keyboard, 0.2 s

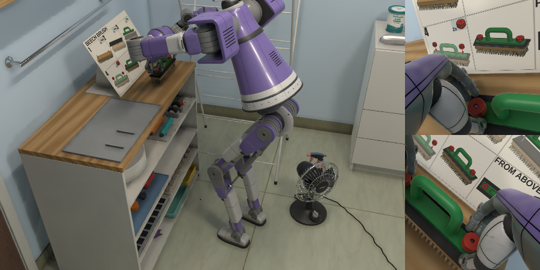R -204 1015 2107, 1 99 -17, -100 2 2, 36, tips 15 22 124, 24 72 125, 7 73 125, -10 40 66. L -256 1013 1951, -4 98 17, 97 -1 26, 35, tips 15 -22 124, 24 -72 125, 6 -72 125, -10 -41 64. Base. Camera 1081, -2 59 81, 100 3 0

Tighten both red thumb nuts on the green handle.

R> a2 r1 q12 x9 thumb 0 8 0 index 0 -5 0 middle 0 -6 0 L> a1 q11 x8 thumb 1 -6 0 index 0 8 0 middle 0 5 0 ring 0 0 1
